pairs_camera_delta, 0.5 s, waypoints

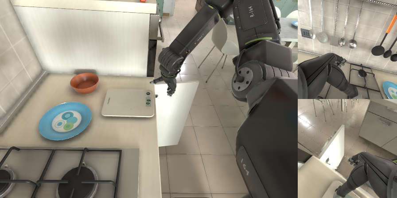R 55 -58 733, -58 33 75, 81 32 49, 81, tips 13 -10 103, 18 89 104, 3 89 105, -11 90 102, -24 88 86. L -181 183 179, -39 -6 92, 89 -27 36, 81, tips 13 10 103, 18 -89 104, 3 -89 105, -11 -90 102, -24 -88 86. Camera 883, 6 -72 -69

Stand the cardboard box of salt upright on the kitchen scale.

R: position x=+45 y=+80 z=+82 rotation rx=-14.2 ry=+12.8 rz=+14.8 thumb thumb_x=+0 thumb_y=+0 thumb_z=+0 | L: position x=+0 y=+0 z=+0 rotation rx=+0.0 ry=-0.1 rz=+0.0
